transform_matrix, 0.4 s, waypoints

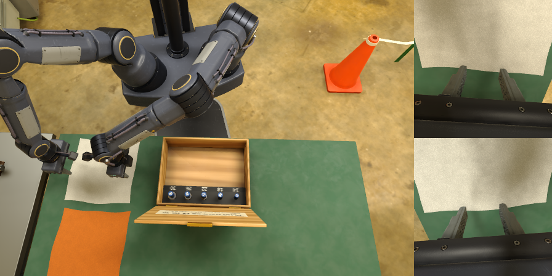R 314 -483 52, 0 0 -100, 96 -27 0, 52. L 370 -274 51, 0 1 -100, -96 27 0, 52. Base. Camera 689 -24 1002, -37 7 -93, 20 98 -1
right matrix: 0.268 0.963 0.000 0.314 0.963 -0.268 0.001 -0.483 0.001 -0.001 -1.000 0.052; gripper: 0.052
left matrix: -0.269 -0.963 -0.001 0.370 -0.963 0.269 0.005 -0.274 -0.005 0.002 -1.000 0.051; gripper: 0.052
base: 0.000 0.000 0.000

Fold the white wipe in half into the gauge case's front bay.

right matrix: 0.263 0.965 -0.002 0.314 0.965 -0.263 0.003 -0.482 0.002 -0.003 -1.000 0.012
left matrix: -0.259 -0.966 0.002 0.371 -0.966 0.259 -0.001 -0.275 0.001 -0.002 -1.000 0.011
